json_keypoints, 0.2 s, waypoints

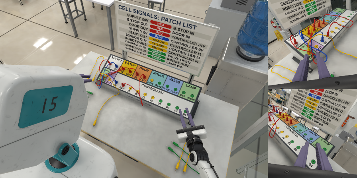R 571 -282 172, 85 50 -17, 52 -80 29, 23. L 561 341 116, 75 -56 -36, -65 -73 -20, 23. Base. Camera 15 -272 981, 55 29 -79, 47 -88 0
{"right": {"points": [468.5, -341.0, 192.8, 559.4, -264.3, 166.1, 582.0, -298.9, 178.5]}, "left": {"points": [471.1, 408.3, 158.3, 546.5, 324.9, 111.3, 574.5, 356.4, 120.1]}, "base": [0.0, 0.0, 0.000]}

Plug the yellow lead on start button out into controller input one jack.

{"right": {"points": [468.7, -341.6, 192.8, 559.6, -264.9, 166.0, 582.3, -299.6, 178.3]}, "left": {"points": [437.6, 391.0, 163.0, 515.6, 308.0, 119.5, 541.2, 342.6, 120.8]}}
